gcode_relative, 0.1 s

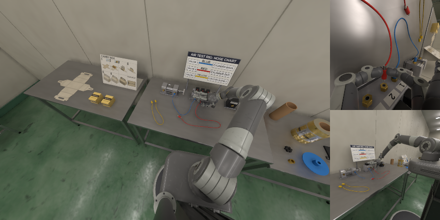R 711 -30 48, 6 70 -71, 7 70 71, 6, tips 0 -17 157, 30 126 155, 0 13 159, -30 126 155. Base. Camera 9 170 889, 55 11 -83, 19 -98 0

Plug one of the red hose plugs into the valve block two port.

G91 G1 X3.8 Y-0.2 Z0.2 A0.0 B0.0 C0.0 S0.0
